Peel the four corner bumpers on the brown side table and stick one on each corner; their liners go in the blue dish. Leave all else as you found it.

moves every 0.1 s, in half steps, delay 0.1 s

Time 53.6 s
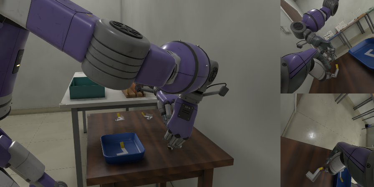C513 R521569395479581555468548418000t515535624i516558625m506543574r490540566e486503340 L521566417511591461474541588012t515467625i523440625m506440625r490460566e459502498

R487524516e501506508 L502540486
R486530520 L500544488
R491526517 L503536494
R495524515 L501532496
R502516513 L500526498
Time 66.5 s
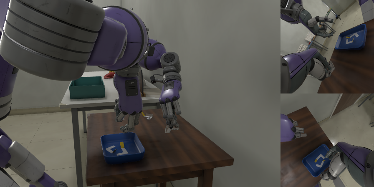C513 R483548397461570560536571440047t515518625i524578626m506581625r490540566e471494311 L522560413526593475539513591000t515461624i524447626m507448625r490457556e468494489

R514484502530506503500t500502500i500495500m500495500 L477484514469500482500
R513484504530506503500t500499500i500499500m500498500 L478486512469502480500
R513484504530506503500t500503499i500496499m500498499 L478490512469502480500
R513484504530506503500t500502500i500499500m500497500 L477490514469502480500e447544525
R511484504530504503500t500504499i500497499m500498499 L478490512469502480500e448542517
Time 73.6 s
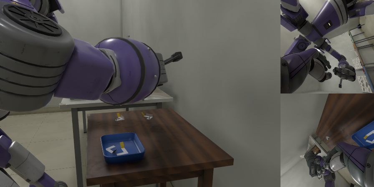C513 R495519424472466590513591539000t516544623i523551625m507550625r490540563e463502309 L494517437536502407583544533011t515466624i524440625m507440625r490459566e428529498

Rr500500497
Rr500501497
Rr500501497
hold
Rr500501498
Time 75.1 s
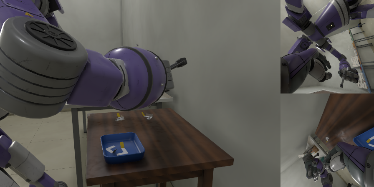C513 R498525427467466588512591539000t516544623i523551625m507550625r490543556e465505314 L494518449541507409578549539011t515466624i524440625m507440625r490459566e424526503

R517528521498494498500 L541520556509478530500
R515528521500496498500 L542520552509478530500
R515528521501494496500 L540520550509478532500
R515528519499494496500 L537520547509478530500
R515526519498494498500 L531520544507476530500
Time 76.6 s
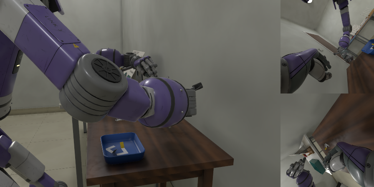C513 R509546442451469582512590541000t516544623i523551625m507550625r490543556e475517342 L510535483554566448485568572011t515466624i524440625m507440625r490459566e412514521

R513524518500496498500 L492514523503476529500
R513524518500494498500 L492514523505476529500
R515524519498494498500 L494514523505476529500
R513524517498496498500 L494514523503476529500
R513524517498496498500 L494514523503478529500
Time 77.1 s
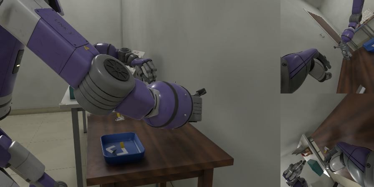C513 R512552447447471579512590541000t516544623i523551625m507550625r490543556e478518353 L508539489544582463452556567011t515466624i524440625m507440625r490459566e406505527

R515522519500496498500 L495512519504482525500e499460520
R513522518500494498500 L497510516502484521500
R508516512498496498500 L498506512502490513500
hold
R500502500 L498500500
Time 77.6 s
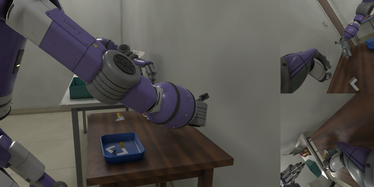C513 R515558451443472577512590542000t516544623i523551625m507550625r490543556e481517367 L507542494533590470434545560011t515466624i524440625m507440625r490459566e405497531

hold
hold
R502502500500500498500
R502502500501500492500
R500504500501500484500
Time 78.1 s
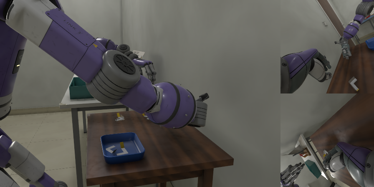C513 R515558451443473577513590542000t516544623i523551625m507550625r490543556e481517367 L506542494533590470434545560011t515466624i524440625m507440625r490459566e405497531

R500506500502498476500
R502508500503498468500
R502510500502498464500
R500510500502498464500
R500510500502500464500e496502475
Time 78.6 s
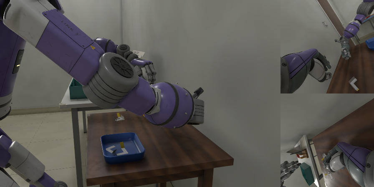C513 R515561451436487576536582544000t516544623i523551625m507550625r490543556e480518364 L506542494533590470434545560011t515466624i524440625m507440625r490459566e405497531

R502510500502500464500e496502475
R500510500502498464500
R500512500502498464500
R500510500502498464500
R500512500502498464500
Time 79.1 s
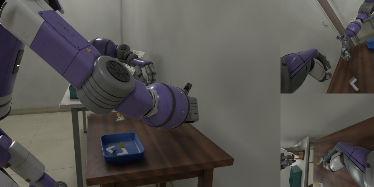C513 R515564451434508575561565546000t516544623i523551625m507550625r490543556e478519358 L506542494533590470434545560011t515466624i524440625m507440625r490459566e405497531

R498514500504498464500
R498512500505498462500
R498512500502500464500
R500512500502500466500
R500512500503498472500
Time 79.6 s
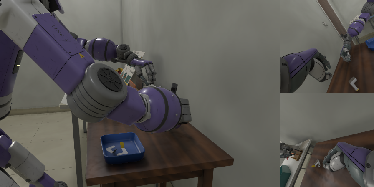C513 R515568451439528574578540549000t516544623i523551625m507550625r490543556e474522354 L506542494533590470434545560011t515466624i524440625m507440625r490459566e405497531

R500506502501498480500
R498504502500500490500
hold
hold
hold
Rt500495500i500503500m500503500r499499503
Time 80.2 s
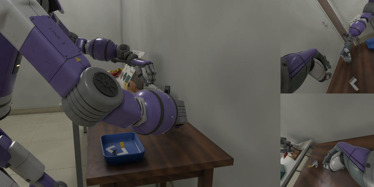C513 R515570451443535574582529549000t516544623i523551625m507550625r490543556e472524353 L506542494533590470434545560011t515466624i524440625m507440625r490459566e405497531

Rt499490502
Rt498488502m500503500
Rt498488502i499503500m499503500r499499503
Rt498488501i499503500m499503500
Rt498488501i499503500m499503500r499500503
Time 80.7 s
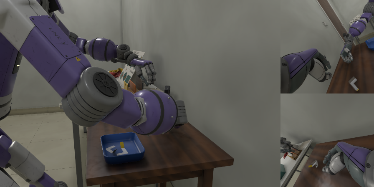C513 R515570451443535574582530549009t514531625i523555625m507554624r489541560e472524353 L506542494533590470434545560011t515466624i524440625m507440625r490459566e405497531

Rt498488501i499503500m499503500r500500503
Rt498488500i499503500m499503500r500500503
Rt498488500i499503500m499503500r501500503
Rt498488499i499503500m499503500r500500503
Rt498489499i499503500m499503500r500500503
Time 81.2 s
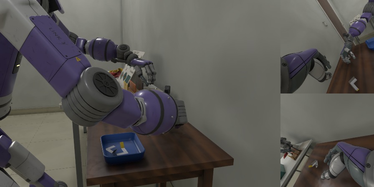C513 R515570451443535574582530549032t511512626i521560625m505559624r489541564e472524353 L506542494533590470434545560011t515466624i524440625m507440625r490459566e405497531

Rt498491499i499503500m500503500r500500503
Rt499493499i499503500m500503500r500500503
Rt499496499i499503500m500503500r500500503
Ri499503500m500503500r500501503
Rt500500499i499503500m500504500r500501503
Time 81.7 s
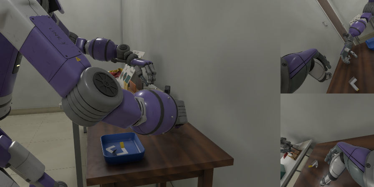C513 R515570451443535574582530549049t509500625i520565625m504563624r489541569e472524353 L506542494533590470434545560011t515466624i524440625m507440625r490459566e405497531

Ri500504500m500504500r500501503
Ri501505500m500504500r499501503
Ri502506501m500505501r499501503
Ri502506501m500505501r499501503
Ri502506501m500505501r500501503
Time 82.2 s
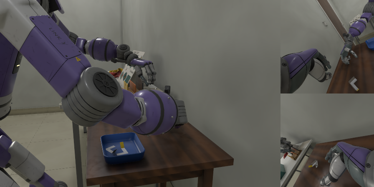C513 R515570451443535574582530549056t509501624i521573625m504570625r488542573e472524353 L506542494533590470434545560011t515466624i524440625m507440625r490459566e405497531

Ri501506500m500504500r501501503
Ri499505500m500504500r501501503
Ri498505500m500504500r501501503
Ri499502500r500502503
Rr500502503
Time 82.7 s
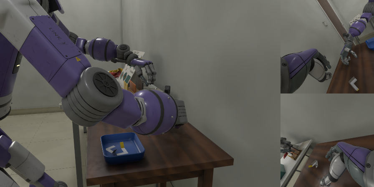C513 R515570451443535574582530549063t509501624i521581626m504577625r489544578e472524353 L506542494533590470434545560011t515466624i524440625m507440625r490459566e405497531

Rt500501500i500499500r500502503
Rr500502503
Rr500502503
Rr499502503
Rr500502503
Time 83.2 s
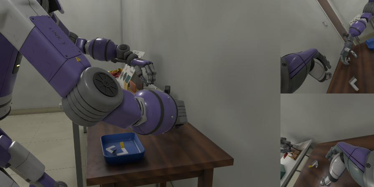C513 R515570451443535574582530549063t509501624i521581626m504578625r489547583e472524353 L506542494533590470434545560011t515466624i524440625m507440625r490459566e405497531

Rr500502503
Rr500502503
Rr499502503
hold
Rr500501502
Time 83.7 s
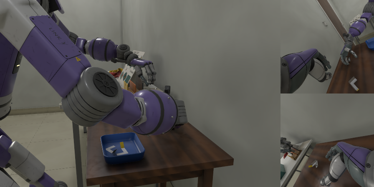C513 R515570451443535574582529550063t509501624i521581626m504578625r488550588e472524353 L506542494533590470434545560011t515466624i524440625m507440625r490459566e405497531

R500502498500500500500r499501502
R500502500r500501502
Rr500500502
hold
Rr500499502
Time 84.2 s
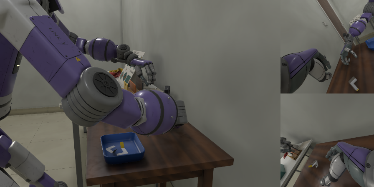C513 R515570451443535574582529549063t509501624i521581626m504578625r488551591e472524353 L506542494533590470434545560011t515466624i524440625m507440625r490459566e405497531

Rr500500502
hold
Rr500500502
hold
Rr500500502
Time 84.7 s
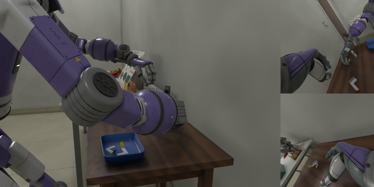C513 R515570451443535574582529549063t509501624i521581626m504578625r488551594e472524353 L506542494533590470434545560011t515466624i524440625m507440625r490459566e405497531

R500500500502500498500r500500502
R500500500505496495500
R500500500510492490500r500501502
R500498500517490487500r500501502
R500500500519488485500
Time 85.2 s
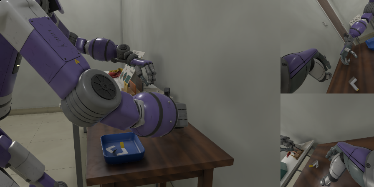C513 R515570451442534574581522554063t509501624i521581626m504578625r488551597e471525355 L506542494533590470434545560011t515466624i524440625m507440625r490459566e405497531

R502500500515490486500r500500502
R500500500512492490500
R500500500507496493500r500500502
Rr500501502
hold
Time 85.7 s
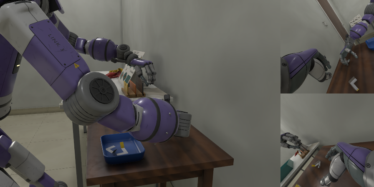C513 R515570451440531573579508561063t509501624i521581626m504578625r488552600e470527361 L506542494533590470434545560011t515466624i524440625m507440625r490459566e405497531

Rr500501502
hold
Rt500499500i500502500m500501500
Rt502495501i500508501m500506501r500502502
Rt504492500i500518500m500509501r500512514
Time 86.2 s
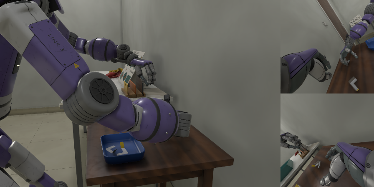C513 R515570451440531573579508561064t509501624i521582626m504578626r488553602e470527361 L506542494533590470434545560011t515466624i524440625m507440625r490459566e405497531

Rt506489499i500518499m500520500r499535520
Rt505491499i500516498m500516500r498544516
Rm500517499r500534506
Rm499509499r501521500
Rm498505499r502515498
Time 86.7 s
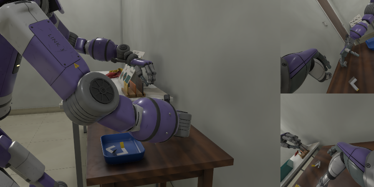C513 R515570451440531573579508561096t515488623i521605624m506606625r486595623e470527361 L506542494533590470434545560011t515466624i524440625m507440625r490459566e405497531

Rm497501500r503514497
Rm497498501r503515496
Rm497495501r503514496
Rm496492502r504512496
Rm496490502
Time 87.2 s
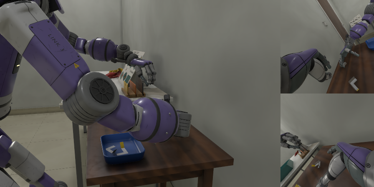C513 R515570451440531573579508561096t516488623i521605624m506614623r486608622e470527361 L506542494533590470434545560011t515466624i524440625m507440625r490459566e405497531

Rm495489503r505510495
Rm495488503
Rm495487503r506509496
Rm494486503r507507496
Rm494486502
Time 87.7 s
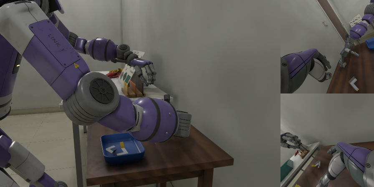C513 R515570451440531573579508561096t515488623i521605624m506610624r485610621e470527361 L506542494533590470434545560011t515466624i524440625m507440625r490459566e405497531

Rm494487502r508506497
Rm493488502r508507497
hold
Rm493489502r509507497
Rm492489502
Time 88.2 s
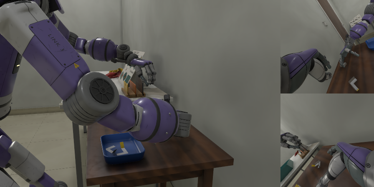C513 R515570451440531573579508561096t516488623i521605624m506607625r485607622e470527361 L506542494533590470434545560011t515466624i524440625m507440625r490459566e405497531

Rr510507496
Rm491489502
Rr511508496
Rr511509496
Rm490490502
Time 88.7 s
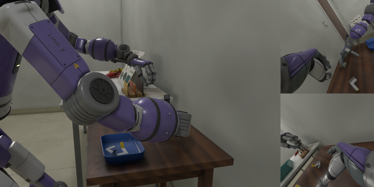C513 R515570451440531573579508561096t516488623i521605624m506606625r486605622e470527361 L506542494533590470434545560011t515466624i524440625m507440625r490459566e405497531

Rr512510496
hold
Rm490488501r513510496
Rm489488501
Rr514509495
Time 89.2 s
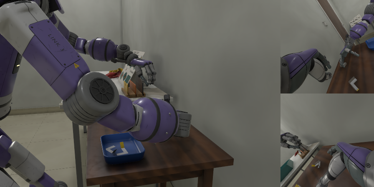C513 R515570451440531573579508561096t516488623i521605624m506607625r485607622e470527361 L506542494533590470434545560011t515466624i524440625m507440625r490459566e405497531

hold
Rm488488501r515508495
Rr515509495
hold
R500500498m488488501r516509495
R508498491m487488501
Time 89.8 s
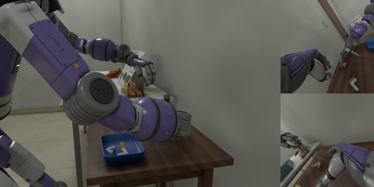C513 R515570451440531573579508561096t516488623i521605624m506606625r486606622e470527361 L506542494533590470434545560011t515466624i524440625m507440625r490459566e405497531

R516498480r517509494
R521498475
R521498475
R523496475m487488501r518510494
R521494475m486488501
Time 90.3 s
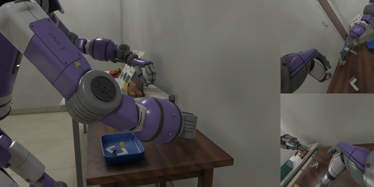C513 R519569446440531573579508561096t516488623i521605624m505607625r486605622e471526360 L506542494533590470434545560011t515466624i524440625m507440625r490459566e405497531

R520482477494502497500r519511494e511486469
R518466479487506494500m486487501
R514446480479510490500
R509432483475512490500r520510494
R508434489477510490500m485486501r521509494
